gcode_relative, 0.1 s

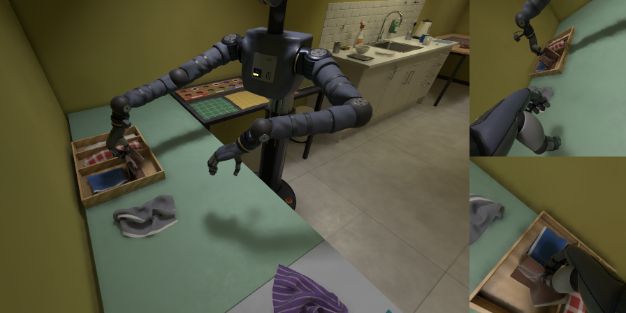R 721 -285 119, -30 10 -95, 90 -30 -32, 0, tips 16 44 124, 21 58 126, 4 56 125, -13 50 121, -28 83 109. L 579 155 178, 9 -3 -100, -45 89 -6, 60, tips 15 -9 124, 21 -84 125, 4 -85 125, -12 -85 122, -27 -87 109. Base. Camera 1059 566 732, -63 -48 -61, -62 78 2

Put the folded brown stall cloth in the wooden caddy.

T1 G91 G1 X1.6 Y-0.6 Z-2.3
